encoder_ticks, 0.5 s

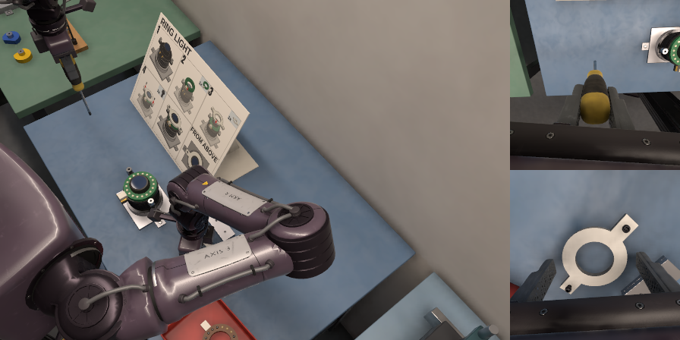R joints 99 34 -125 126 -61 -11 -125, 323 -128 906, 0 0 -100, 85 53 0, 100. L joints 165 56 -147 122 -83 35 118, 384 309 1181, 0 0 -100, -35 -94 0, 28. Torso joints 799. Base. Camera 73 -474 1937, 43 32 -85, 64 -77 4
3178,2430,623,3481,1355,1927,630,100,3929,2684,377,3432,1101,2450,3385,28,799,0,0,2048

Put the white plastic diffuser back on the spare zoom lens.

3158,2418,617,3469,1365,1911,628,95,3929,2684,377,3432,1101,2451,3385,0,799,0,0,2048
